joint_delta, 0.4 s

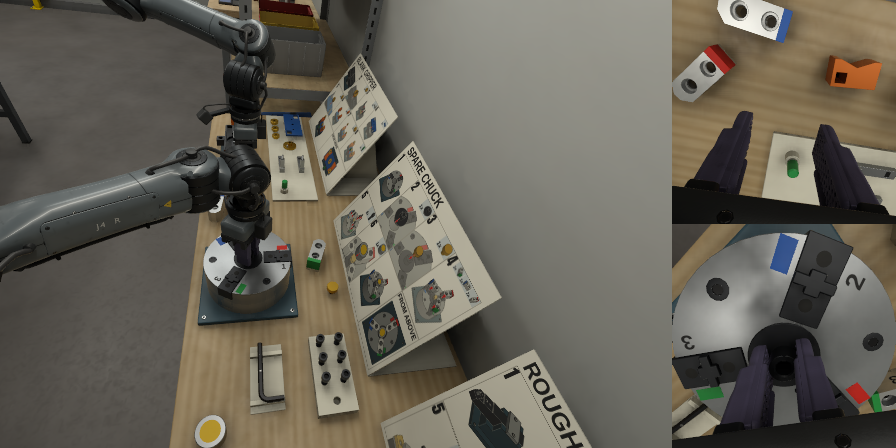R joints 5 -6 -42 80 19 -87 51, 367 28 99, 0 0 -100, 46 89 0, 21. L joints 11 42 -30 96 -83 -48 114, 354 296 131, 0 0 -100, -4 100 0, 50. Torso joints 699. Base. Camera 404 -433 663, 20 68 -70, 98 -13 15

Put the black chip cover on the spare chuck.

R499504498511502492500479 L501500500501498500502500 B500500500
